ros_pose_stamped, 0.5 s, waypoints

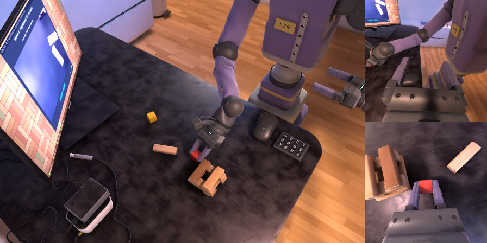R 520 -49 760, 73 -17 -66, -22 -98 1, 24. L 241 160 967, -12 -99 -7, -99 12 -1, 68. Camera 861 208 1459, -46 -42 -78, -62 78 -5
right_pose: {position: {x: 0.5200, y: -0.0488, z: 0.7600}, orientation: {x: 0.907, y: -0.099, z: 0.407, w: 0.047}}
right_gripper: {position: 0.0242}
left_pose: {position: {x: 0.2413, y: 0.1596, z: 0.9673}, orientation: {x: 0.483, y: -0.548, z: 0.454, w: 0.510}}
left_gripper: {position: 0.0680}

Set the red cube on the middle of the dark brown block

right_pose: {position: {x: 0.5075, y: -0.0453, z: 0.8045}, orientation: {x: 0.910, y: -0.070, z: 0.407, w: 0.034}}
right_gripper: {position: 0.0000}
left_pose: {position: {x: 0.2412, y: 0.1594, z: 0.9673}, orientation: {x: 0.483, y: -0.549, z: 0.454, w: 0.509}}
